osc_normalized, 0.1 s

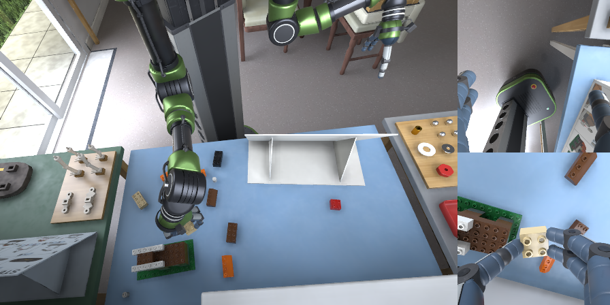R 375 -421 145, 0 6 -100, 8 99 6, 25, tips 0 -20 144, 12 22 146, -12 22 146. L 328 441 217, 0 0 -100, 82 -58 0, 126, tips 0 75 145, 12 -74 147, -12 -74 147. Base. Camera 634 -374 863, -46 24 -86, 60 79 -10

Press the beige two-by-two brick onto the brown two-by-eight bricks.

[-0.005, -0.126, -0.004, 0.008, 0.003, -0.096, 0.84, 0.000, 0.000, 0.000, 0.000, 0.000, 0.000, 0.000, 0.000, 0.000, 0.000, 0.000, 0.000, 0.000, 0.000, 0.000, -1.00, 0.000, 0.000, 0.000, 0.000, 0.000, 0.000, 0.000, 0.000, 0.000, 0.000, 0.000, 0.000]
